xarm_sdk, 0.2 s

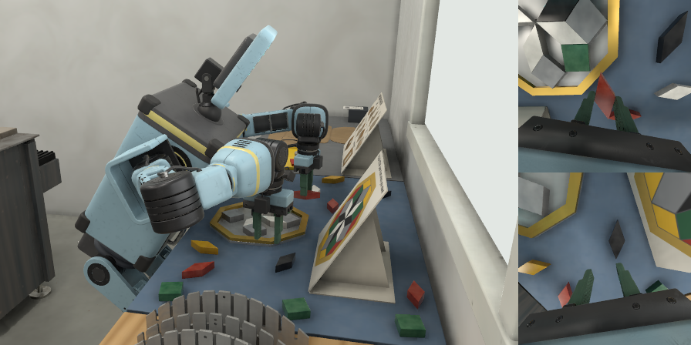R 355 -258 942, 0 1 -100, 97 -24 0, 41. L 412 113 929, 1 0 -100, 25 97 0, 34. Base. Camera 534 -1294 1464, -18 93 -32, 98 19 1
right.set_servo_cartesian([355.4, -257.7, 942.2, -179.8, -0.4, 76.4])
right.set_gripper_position(320)
left.set_servo_cartesian([412.0, 113.4, 928.6, 179.9, 0.3, 165.6])
left.set_gripper_position(259)
base.move(0.0, 0.0, 0.0)

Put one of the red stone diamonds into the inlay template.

right.set_servo_cartesian([361.4, -295.1, 947.2, -180.0, 0.0, 74.4])
left.set_servo_cartesian([384.1, 111.8, 928.6, 180.2, -0.1, 156.1])
left.set_gripper_position(195)
base.move(-0.1, 0.0, 0.0)
